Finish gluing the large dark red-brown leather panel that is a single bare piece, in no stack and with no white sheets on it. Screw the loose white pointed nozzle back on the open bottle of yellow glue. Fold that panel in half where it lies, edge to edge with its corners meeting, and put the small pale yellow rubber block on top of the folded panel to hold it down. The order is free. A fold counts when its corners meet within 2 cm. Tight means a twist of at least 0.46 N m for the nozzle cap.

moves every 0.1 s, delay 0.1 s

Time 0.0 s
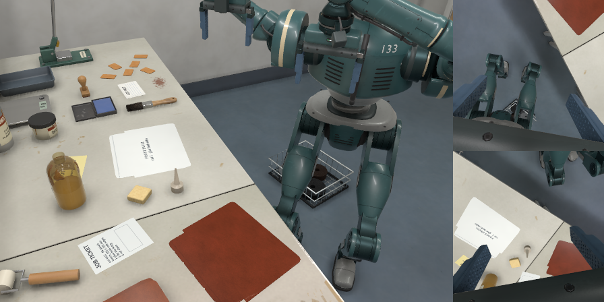C537 R499603503500600500593500464110e483579569 L555609452500600500406499535110e623581432

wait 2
R498500499499501499500
R495501497498502497500
R492502495496504495500
R489504493495505494500e493514501
R485505491494507492500e492517501
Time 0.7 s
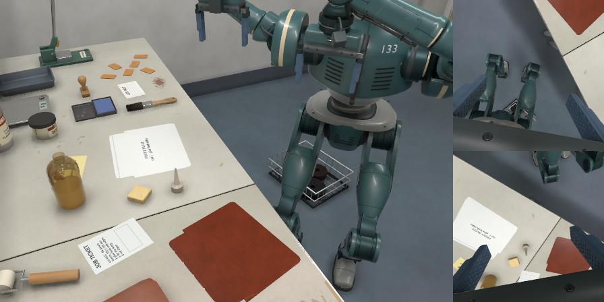C537 R496604501507600495591492460110e480583569 L555609452500600500406499535110e623581432

R482507489493508491500e490522499
R481510486493509489500e489525497
R479512483493510488500
R477516480494510487500
R476521475494510486500
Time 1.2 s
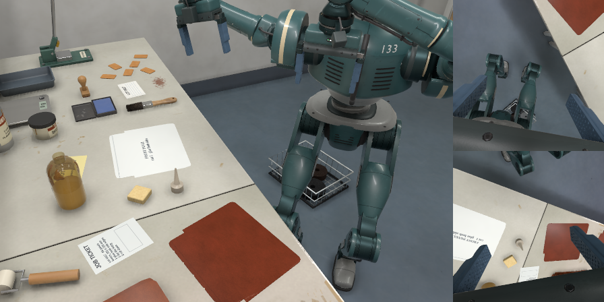C537 R485610492526594480578467447110e473599566 L555609452500600500406499535110e623581432

R477525471495510485500
R481528467497510484500
R485532461499509485500e489537470 Le500500500
R489537455500508486500e491537465
R496538449502507487500e494534460
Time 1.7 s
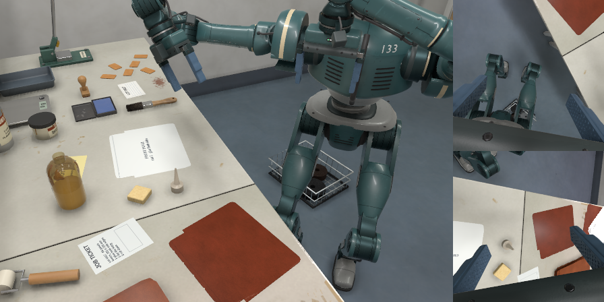C537 R476627472548582470555445437110e467619551 L555609452500600500406499535110e623581432

R504541447504506488500e497530456
R512541443506504491500e500524451
R520541441507503494500e503518447
R527539440508502497500e507512445
R533537441509500500500e512508442
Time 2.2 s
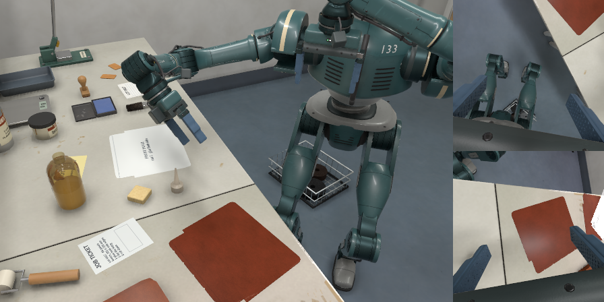C537 R485650440558578477542447426110e468632523 L555609452500600500406500535110e623581432

R537533444509499504500e516502443
R538529448508499508500e519496446
R538525452507499511500e522491448
R536521456506499514500e525487451
R533516460504499516500e527484455
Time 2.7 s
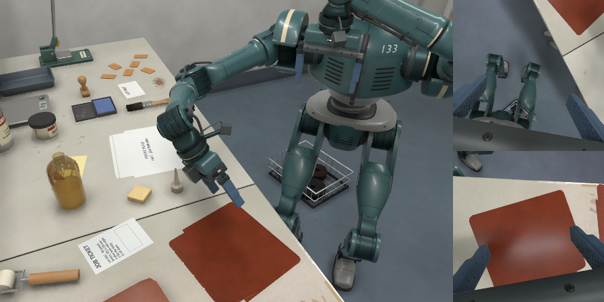C537 R506665413545589491551467421110e480629492 L555609452500600500406500535110e623581432

R529511463502498518500e529481460
R523506466501499519500e531479463
R518501469500499520500e532478468
R514497472498499520500e530478474
R510493474496500519500e527480479
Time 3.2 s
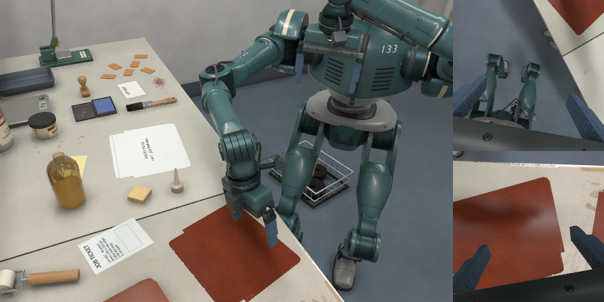C537 R518667394510599493562489422110e498617472 L555609452500600500406500535110e623581432

R507489476496500518500e528481483
R505487479495500516500e524483486
R504486482495500514500e521483490
R502486485495500513500
R502487487496500510500
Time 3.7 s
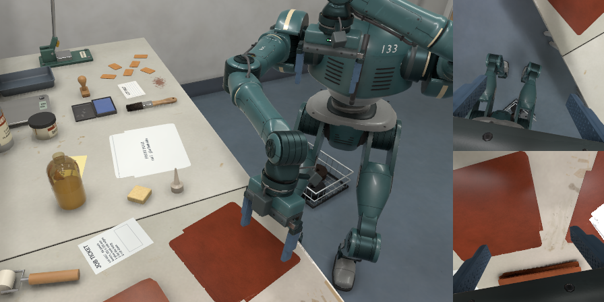C537 R521660383480597484563500423110e511608465 L555609452500600500406500535110e623581432

R502490490497499507500
R500493494498499505500
R500496497499500503500
hold
hold
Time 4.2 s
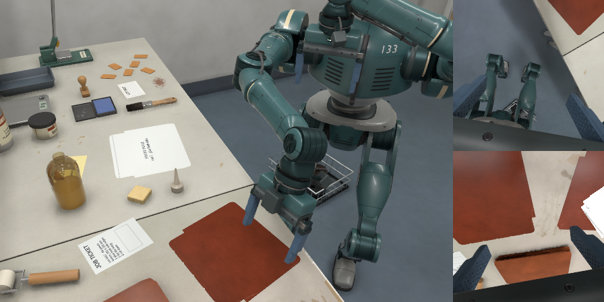C537 R521657380472594480564503423110e516606464 L555609452500600500406499535110e623581432

R500509500500500500460
R500518500500500500460
R500522500500500500460
R501522499500500500460
R501523499500500500460
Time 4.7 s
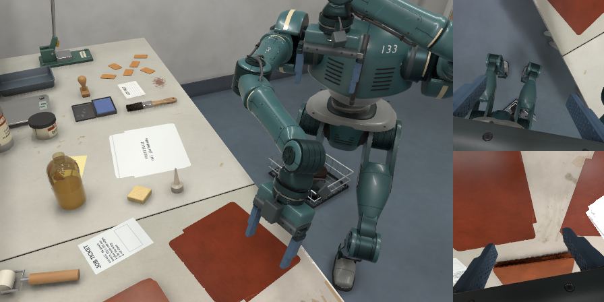C537 R521664380472594481564503423086e515609463 L555609452500600500406499535110e623581432

R501523499500500500460
R500523500
R501523500
R501521500
R500519500
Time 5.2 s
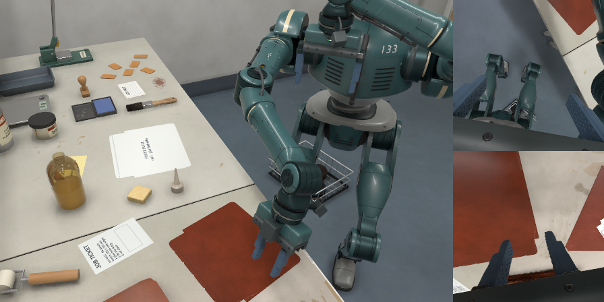C537 R522678380472594481564503423042e517617463 L555609452500600500406499535110e623581432

R499517500
R500517500
R500515500
R500512500
R500511500
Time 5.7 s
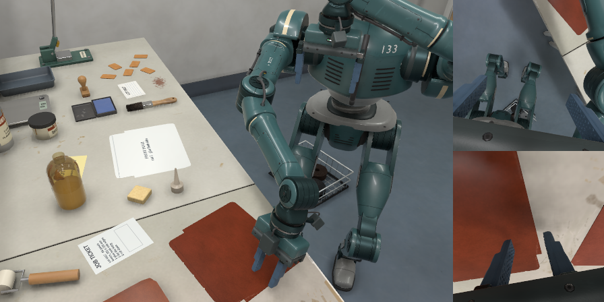C537 R522686380472594480564503423042e518622462 L555609452500600500406499535110e623581432

R500510500
R500510500
R500509500
R500507500
hold
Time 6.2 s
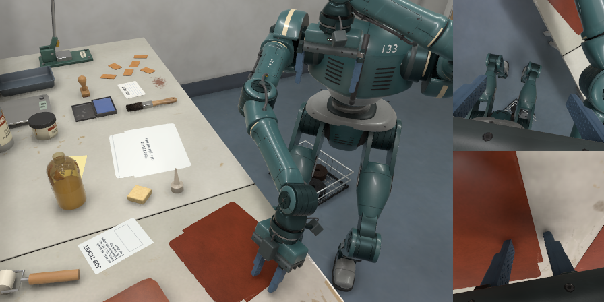C537 R522689380472594480564503423042e519623462 L556609453500600500406499535110e623581432

hold
R500506500
R500505500500500499494
R499505501
R499505502500500499488
R498505503
R497505504500501500482
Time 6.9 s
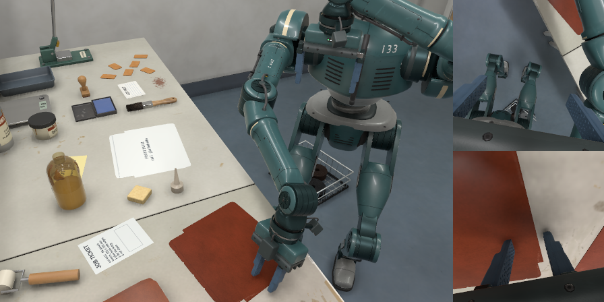C537 R521689380472594481564503423041e518623463 L556609452500600500406499535110e623581432

R497505504
R498505502500500499483
R498505502
R499505503500500499493
R498505503
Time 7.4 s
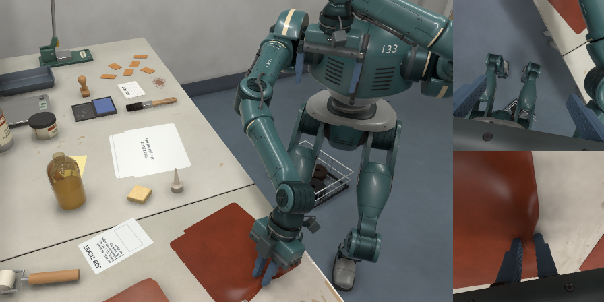C537 R520689382471594481563504423014e516623464 L556609452500600500406499535110e623581432

R498505503500500499497
R498505504
R497505504
R497505504500500500500
R497505503
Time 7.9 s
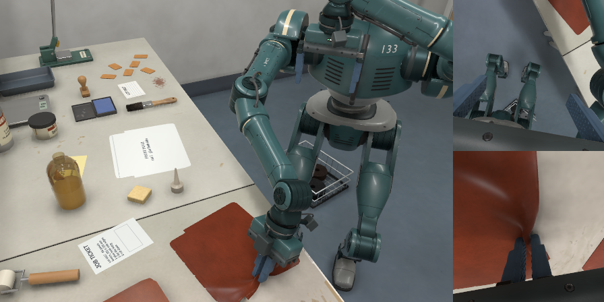C537 R519689383472594480564503423009e513622465 L556609452500600500406499535110e623581432

hold
R498504502
hold
hold
hold
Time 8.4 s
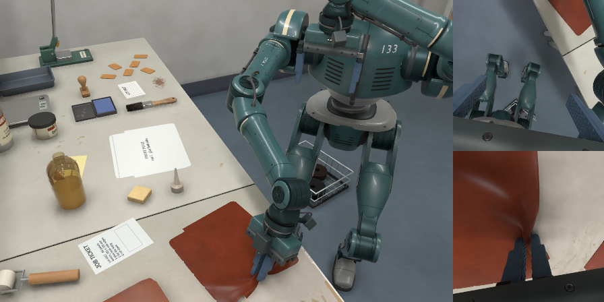C537 R519689383472594480564503423009e512622465 L556609452500600500406499535110e623581432

R497494504500500499500
R494484507
R492475509498501499500
R491473513
R487475517499500499500
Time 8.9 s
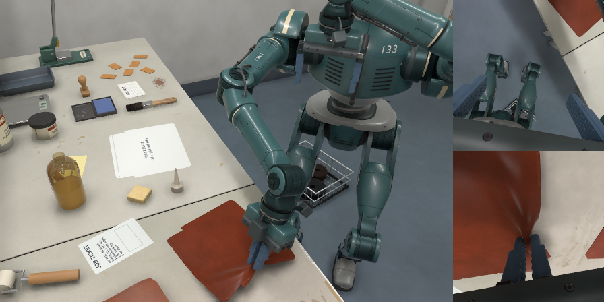C537 R515680388473594478563500422009e503616469 L556609452500600500406499535110e623581432

R484480520
R482485522
R482487523
R481491524
R480494525e478492523
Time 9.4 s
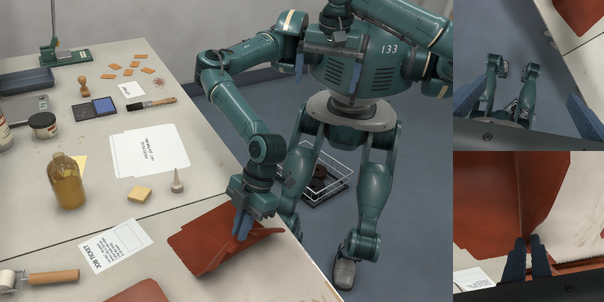C537 R505672400474594478563499423009e489610480 L555609452500600500406499535110e623581432

R480498526e480494522
R480500526e480496525
R480503525
R480506525501501500500
R481510524
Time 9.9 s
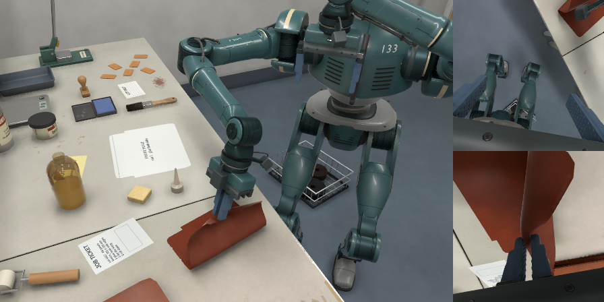C537 R494673414473594478563500422009e478609494 L555609452500600500406499535110e623581432

R482513523
R485513519500500500500
R488511515
R494506508
R498502502
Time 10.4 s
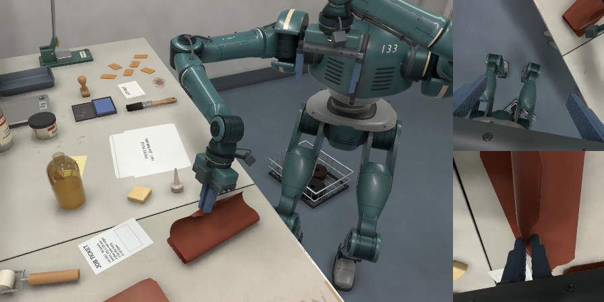C537 R487678423474594479563500422009e473611503 L555609452500600500406499535110e623581432

hold
hold
hold
hold
hold
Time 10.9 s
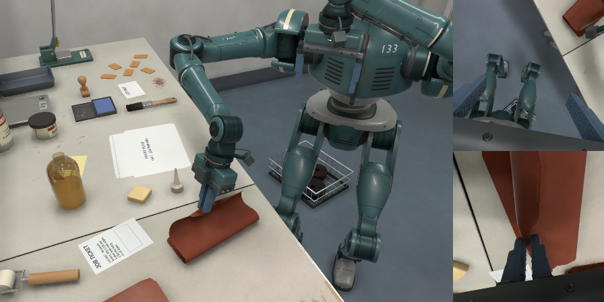C537 R487678423474594479563500422009e473611503 L555609452500600500406499535110e623581432

hold
R498505503
R495510506
R493514508500501500500
R493514508
R494513507
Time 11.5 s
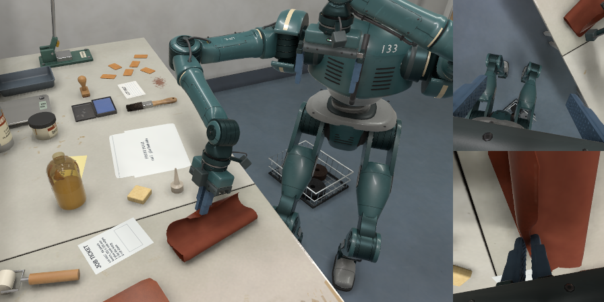C537 R484683425473594479562500422009e472613505 L555609452500600500406499535110e623581432

R495510506
R497506504
hold
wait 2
R500500500500500500521
hold
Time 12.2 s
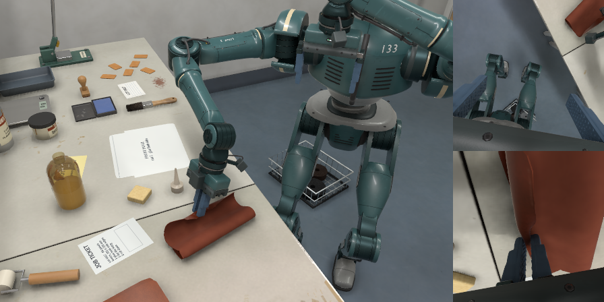C537 R483687428473594479562500422009e471615507 L555609452500600500406499535110e623581432

hold
hold
hold
hold
R498496502
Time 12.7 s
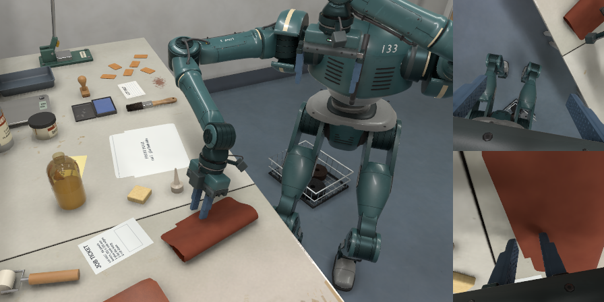C537 R483687427473594479562500422030e471615507 L555609452500600500406499535110e623581432

R495489507
R494480508
R496473506
R493470505500504498540
R484471507500512494540
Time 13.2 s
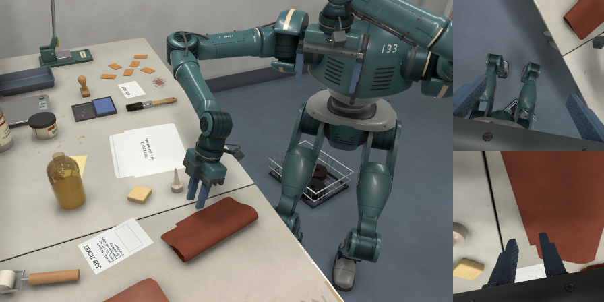C537 R480677431474594479562500421030e469611513 L555609452500600500406499535110e623581432

R472479511500520491540
R462492516500526488535
R456500519501530487500e497499514
R454503521502532487500
R456501520503532488500
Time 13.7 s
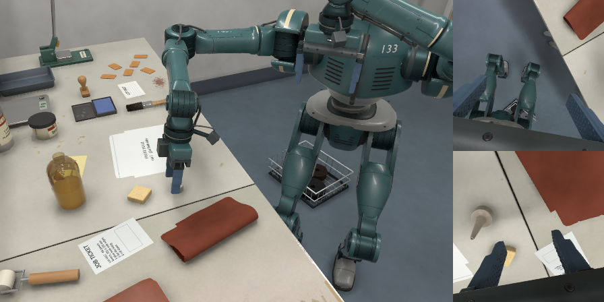C537 R461670438486598489519492402072e467610520 L555609452500600500406499535110e623581432

R457502520504531489500
R463502517504527492500
R472501513504520494500
R483500507502512497500
R493500502
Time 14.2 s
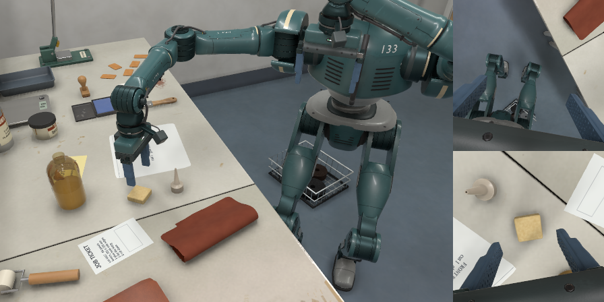C537 R442671447500600499469500405076e467611519 L555609452500600500406499535110e623581432

hold
R500500500
hold
R500500500501500500500
hold
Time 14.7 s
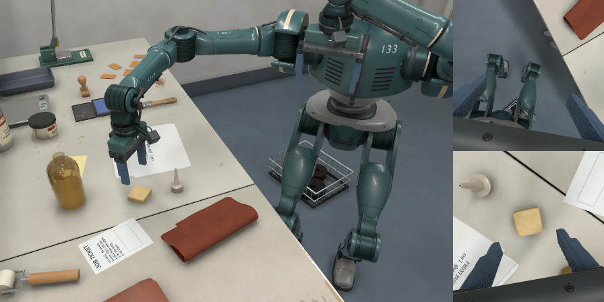C537 R441671448500600500467500405076e467611518 L555609452500600500406499535110e623581432

R500500500500501500500
hold
hold
hold
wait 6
R500509500
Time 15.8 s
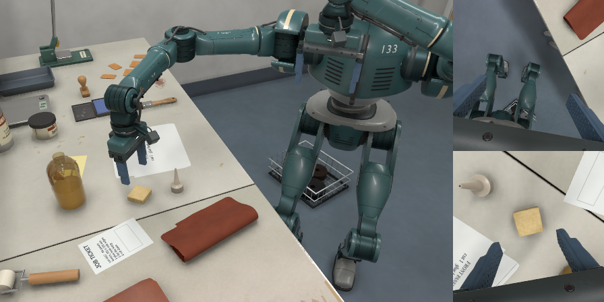C537 R441671448500600500467500406076e467611518 L555609452500600500406499535110e623581432

R500519500
R500525500
R500526500
R500524500
R500521500
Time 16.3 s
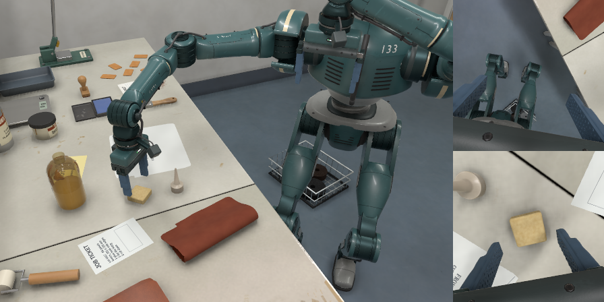C537 R441683448500600500467500406076e468616517 L555609452500600500406499535110e623581432

R500518499
R500515500
R500509500
hold
hold
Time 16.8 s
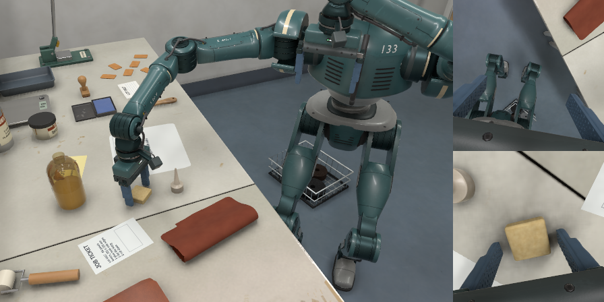C537 R441690448500600500467500406076e468618516 L555609452500600500406499535110e623581432

R500500500500500500465
hold
hold
hold
hold
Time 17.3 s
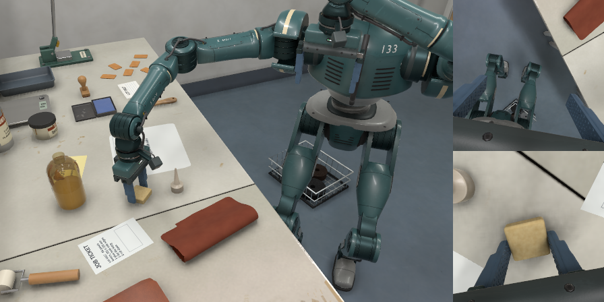C537 R441690448500600500467500406050e468618516 L555609452500600500406499535110e623581432

hold
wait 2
R500489500
R501477499
R508468494500502500500
R518469487500505500500
